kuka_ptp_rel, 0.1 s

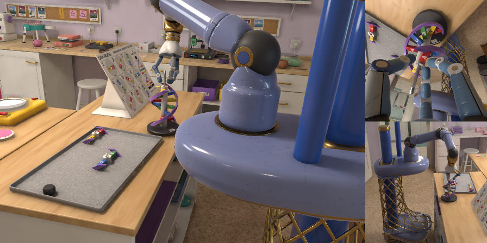R joints 29 67 -61 69 58 95 93, 364 -407 962, -1 36 -93, -100 1 1, 20, tips 0 -31 146, 10 6 147, -10 5 147. Torso joints 590. Base. Camera 84 736 1270, 17 -91 -38, -98 -20 4

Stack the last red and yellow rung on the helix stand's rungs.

PTP_REL {A1 0.69, A2 0.74, A3 0.71, A4 -4.17, A5 0.57, A6 1.05, A7 3.33}
GRIP(20.0)
